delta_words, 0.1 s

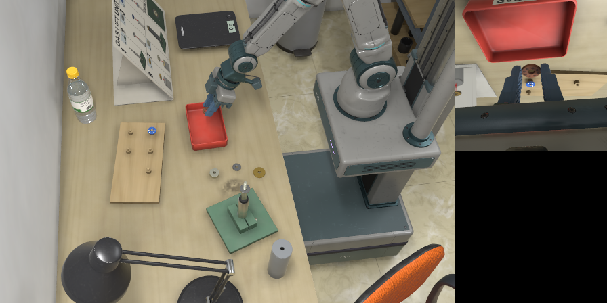R -31 1224 960, -41 91 -7, 17 0 -98, 24. Camera 1341, 2 83 55, 100 -2 0

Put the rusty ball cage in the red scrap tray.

R left 1 down 33 away 3 cw 1 close 24
